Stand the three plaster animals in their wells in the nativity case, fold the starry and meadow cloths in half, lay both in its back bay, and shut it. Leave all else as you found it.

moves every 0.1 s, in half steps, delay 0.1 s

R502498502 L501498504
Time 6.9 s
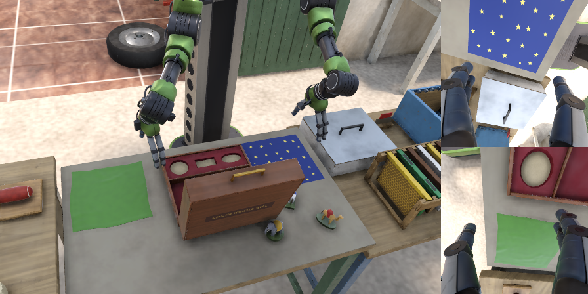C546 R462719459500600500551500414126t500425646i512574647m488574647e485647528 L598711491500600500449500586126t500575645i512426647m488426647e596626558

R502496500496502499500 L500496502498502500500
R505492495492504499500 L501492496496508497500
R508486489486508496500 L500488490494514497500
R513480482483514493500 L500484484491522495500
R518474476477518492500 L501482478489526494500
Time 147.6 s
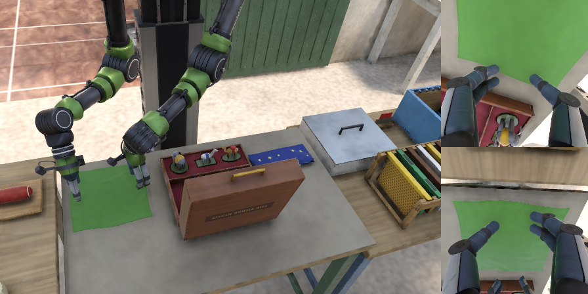C546 R408734425499600503457497590050t500466646i512533647m488533647e432681520 L453734439502600496446504584049t500534646i512467647m488467647e505660500

R500516502500502500500 L502514502502504500500
R502506502500502500500
hold
hold
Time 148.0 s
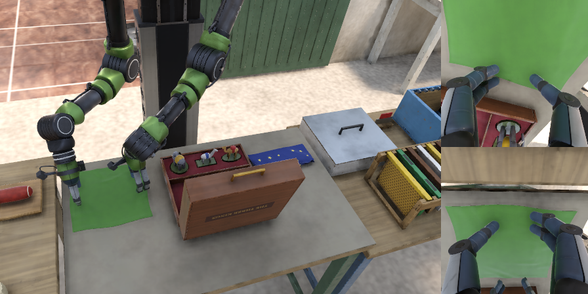C546 R408738425499600503459497591050t500466646i512533647m488533647e432681520 L453738439501600498448503585049t500534646i512467647m488467647e504658497

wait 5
R502496502
hold
hold
hold
R502506500 L502506500
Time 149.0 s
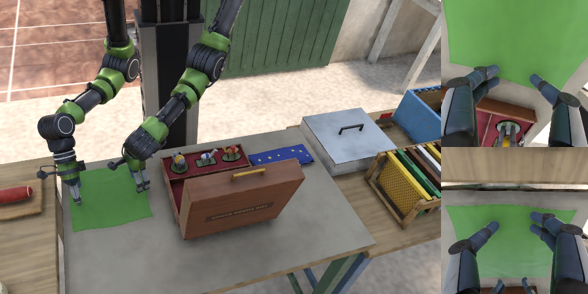C546 R408738425499600503459497591050t500466646i512533647m488533647e432681520 L453738439501600497448503585049t500534646i512467647m488467647e504658497

R502512498 L500512498
R502514498 L500518498
R500512500 L498518498
R500510502 L500516500
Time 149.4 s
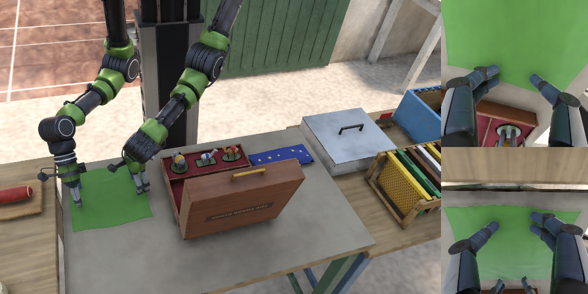C546 R408740424499600503459497591050t500466646i512533647m488533647e432681520 L453740438501600498448503585049t500534646i512467647m488467647e503657496

R500510502 L500512500
R500510502 L500510502
R500510502 L501510504
L501508504
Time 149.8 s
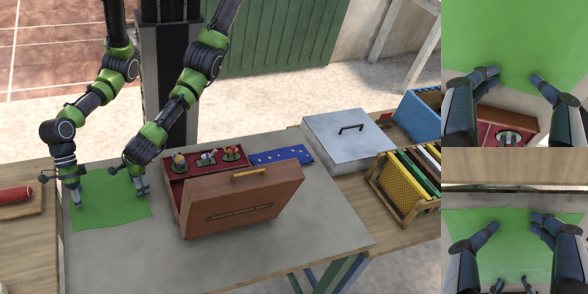C546 R408742424499600503459497591050t500466646i512533647m488533647e432681519 L453742438501600498448503585049t500534646i512467647m488467647e502655494

hold
Lt500501500
hold
Rt500500499 Lt500502500
Rt500503500i500497500m500497500 Lt500498500i500503500m500503500
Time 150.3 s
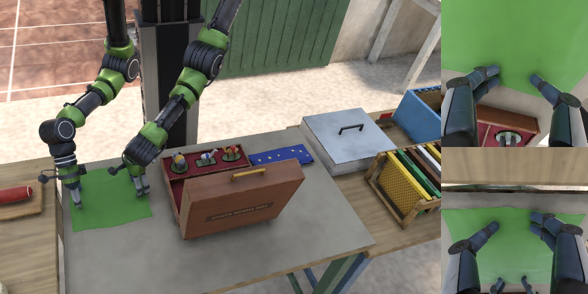C546 R408742424500600502459498591050t500466645i512533647m488533647e432681519 L453742438500600498448502585049t500533645i512467647m488467647e502654493

Rt500508499i500494499m500494499 Lt500493499i500506499m500506499
Rt500516496i500488497m500488497 L499506504t500484496i500512497m500512497
Rt500523494i500483496m500483496 Lt500477494i500516496m500518496
Rt500518495i500488497m500488497 Lt500481495i500512497m500514497
Rt500507500i500493500m500494500 Lt500492499i500506500m500508499
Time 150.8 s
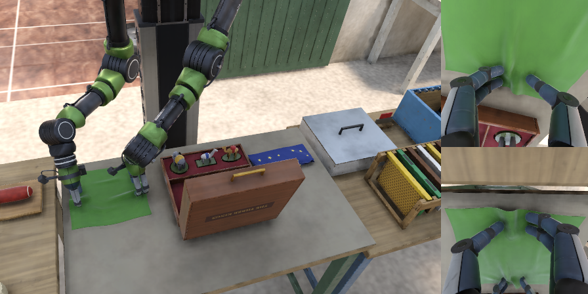C546 R408743424500600503459497591027t500479642i512523644m488522644e432681519 L453743438501600498448502585028t500522642i512478644m488476645e502654493

Rt500499502i500497501 Lt500501502m500504500
Rt500496503i500500502m500501502 Lt500504503i500499502m500502501
hold
R502502502t500495502i500502501m500503501 L501502504t500505502i500497501m500500501
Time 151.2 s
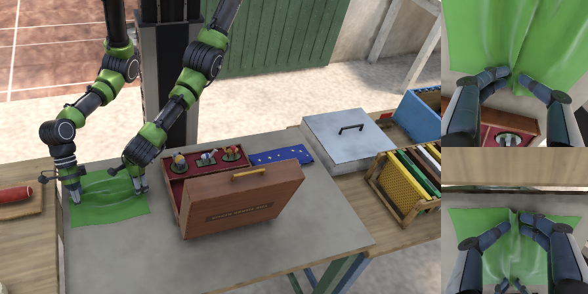C546 R408743424499600503459497591015t500485642i512517645m488516645e432681519 L453743438501600497448503585016t500515642i512483644m488481644e502654494

Rt500491502i500506501m500507501 L502504502t500509503i500493502m500496502
Rt500488503i500509502m500509502 Lt500511503i500491502m500493502
Rt500488503i500510502m500509502 Lt500512503i500491502m500492502
Rt500488503i500509502m500508502 Lt500512502i500492501m500491501
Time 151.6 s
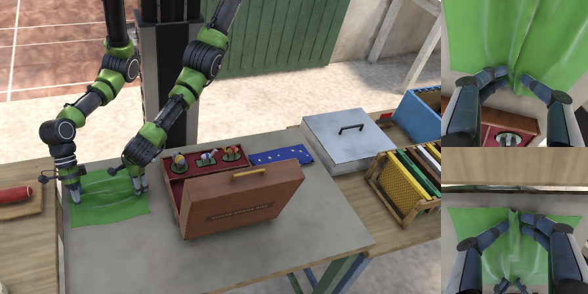C546 R408743424499600503459497591022t500481643i512520645m488521646e432681519 L453743437501600497448503585021t500519643i512479646m488480645e502654493

R502504502t500488502i500508501m500507501 L501506504t500512502i500493501m500491501
Rt500487502i500507501m500507500 Lt500512503i500493501
Rt500488502m500506500 Lt500512503m500494502
Rt500488502 Lt500513503
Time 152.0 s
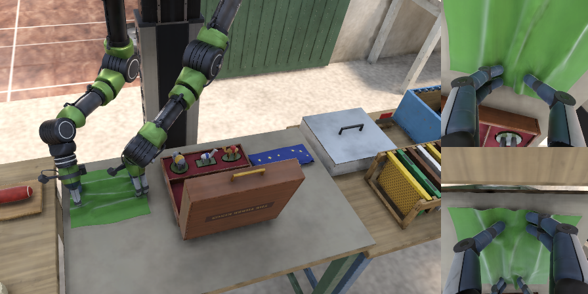C546 R408742424499600503459497591034t500476644i512527646m488527647e432681519 L453743437501600497448503585033t500524644i512473646m488473646e502653493

Rt500496502i500498500m500497500 Lt500505502i500502500m500501501
Rt500500501i500496500 Lt500498500i500505499m500503499
Rt500501501m500495500 Lt500488496i500512497m500510497
Rt500499501i500499500m500499500 Lt500480493i500517495m500517495
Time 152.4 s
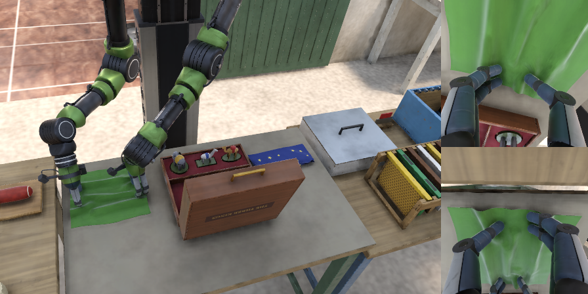C546 R408742424499600503459497591036t500475645i512527647m488528647e432681519 L453742437501600497448503585035t500525645i512472647m488472647e502653493

Rt500508498i500493498m500493498
Rt500516495i500486496m500488497 Lt500491497i500508498m500512497
Rt500517494i500485496m500486496 L501502504t500500502i500502501m500505500
R499504506t500512496i500490498m500491498 Lt500504504i500498502m500501502
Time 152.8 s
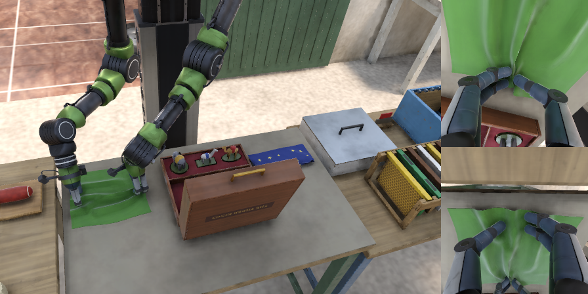C546 R408743424500600503459497591025t500480644i512521645m488521645e432681519 L453743437501600497448503585003t500506639i512488642m488485643e502654493

Rt500503500i500495500m500497500 Lt500506504i500496502m500499502
Rt500497503i500499502m500501502 Li500497502m500499502
Rt500496504i500501502m500502502 Lt500504502
Rt500495503i500502502m500503502 L501504504t500505502i500497501m500499501
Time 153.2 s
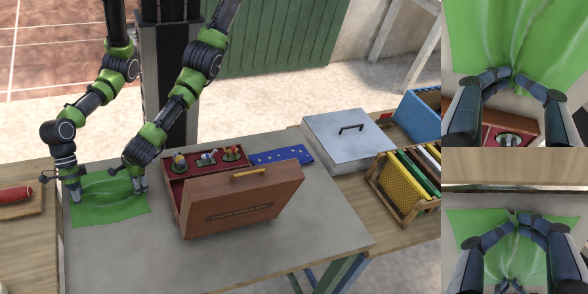C546 R408743424499600503459497591006t500490641i512514644m488514644e432681520 L453743437501600497448503585008t500510642i512486644m488484644e502654493

Rt500492503i500505502m500505502 Lt500508503i500495502m500497502
Rt500490503i500506502m500506502 L501506504t500511503i500494502m500495502
Rt500489503i500507502 Lt500511503i500494502
Rt500489503i500507502m500506502 Lt500512503i500493502m500494502
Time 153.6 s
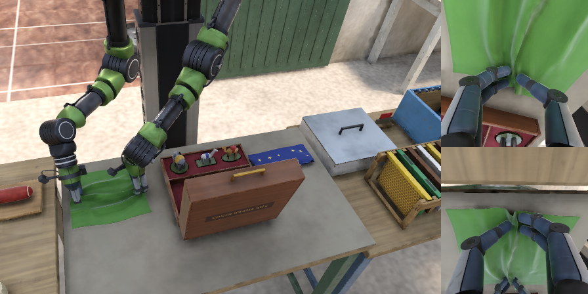C546 R408743424499600503459497591012t500487643i512515645m488516646e432681519 L453743437501600497448503585010t500512643i512485645m488484645e502653493

Rt500489503i500507502m500506501 Lt500513503i500493502m500493502
Rt500489503i500507502 Lt500514503i500493502m500493502
Rt500494502i500503501m500502501 Lt500508503i500496501m500495502
Rt500502500i500497499m500495499 Lt500498500i500503499m500502500
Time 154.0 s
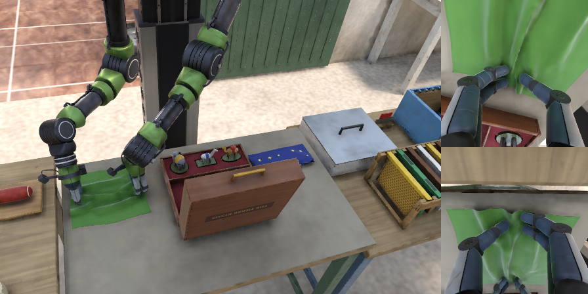C546 R408742424499600503459497591020t500482644i512519646m488520646e432681519 L453743437501600497448503585018t500517644i512481646m488482646e501653493

Rt500509497i500492497m500489497 Lt500490497i500509497m500508498
Rt500515494i500487496m500485495 Lt500483493i500515495m500514495
hold
Rt500507498i500494499m500494499 Lt500492497i500507498m500512497
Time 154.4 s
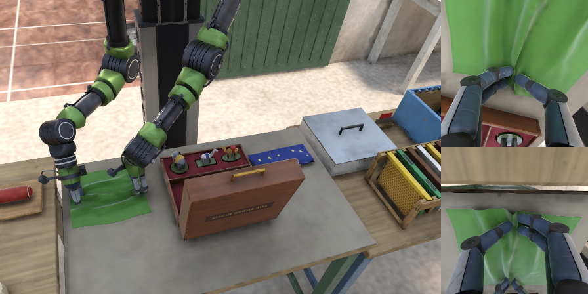C546 R408743424499600503459497591002t500492641i512512644m488510643e432681519 L453743437501600497448503585001t500506640i512491643m488486644e501653493

Rt500499502i500498501m500500501 Lt500501502i500500501m500505500
Ri500499501m500500501
Li500501501
Rt500502500i500498500m500498500 Lt500499500i500503500m500504500
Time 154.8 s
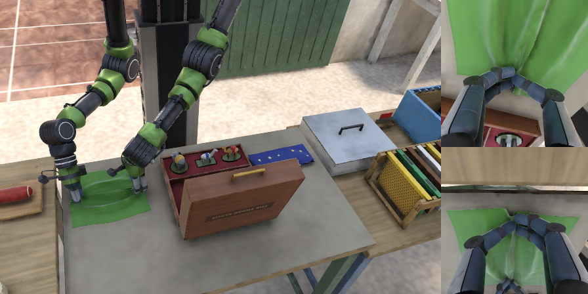C546 R408743424499600503459497591000t500493642i512509644m488508644e432681519 L453743437501600497448503585000t500505640i512492643m488491643e501653493

Rt500509496i500492498m500493498 Lt500491496i500508497m500510497
Rt500513494i500489496m500490496 Lt500489495i500510496m500512496
Rt500513493i500487495m500489495 Lt500489495i500510496
Rm500489495 Lt500490495i500510496m500512496
Rt500512493 Lt500490495i500510496
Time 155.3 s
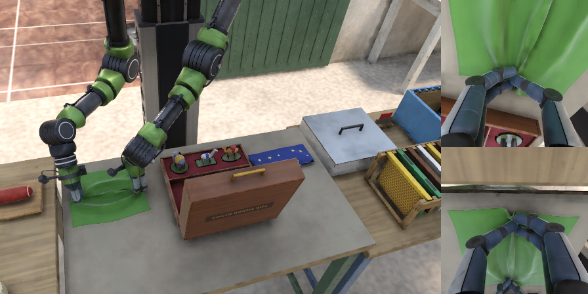C546 R408743424499600503459497591000t500496641i512508644m488506644e432681519 L453743437501600497448503585000t500502640i512494643m488493643e501653493

Rm500489495 Li500511496m500512495
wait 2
Lt500489494
hold
Lm500512495
R500498500 L503502509i500511495
R500494500 L503496509
R500486500 L503490509
R500478500i500488495 L503482507
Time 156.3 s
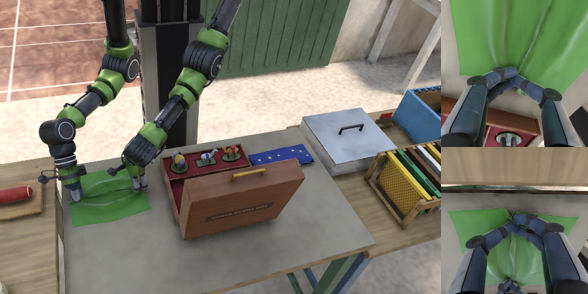C546 R408743424499600504459497591000t500496641i512507644m488506644e432681519 L453743437501600497448503585000t500501640i512496643m488495644e502654493

R502470502 L501474506
R501468504 L501470508i500510495m500510495
R504466503 L501468508
R502468500 L501470508
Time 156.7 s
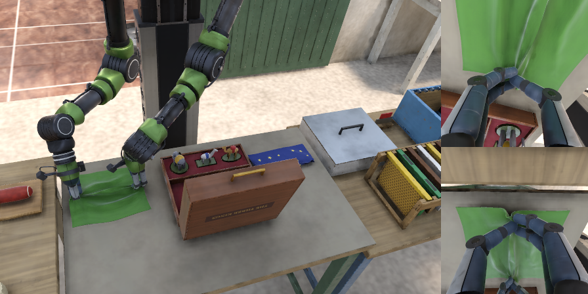C546 R408738424499600503459497591000t500496641i512507644m488506643e432681520 L453739438501600497448503585000t500501640i512496643m488496643e503657496

R502470498t500513493 L501472506t500489494
R502472500 L499472504t500506505i500498503m500499503
R502474500 L500476502
R502480502m500489495 L500482502t500505505i500500503
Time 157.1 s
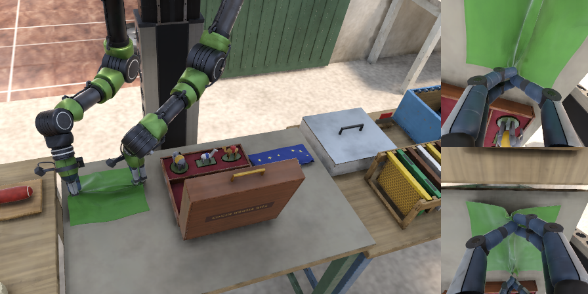C546 R408733424499600503459497591000t500496641i512507644m488506643e432681519 L453734439501600497448503585000t500503642i512495645m488495645e504659498

R502486502 Lt500501501i500501500m500501500
L502494502t500490495i500509496m500509496
Lt500481489i500516492m500516492
Lt500480488i500516491m500517491
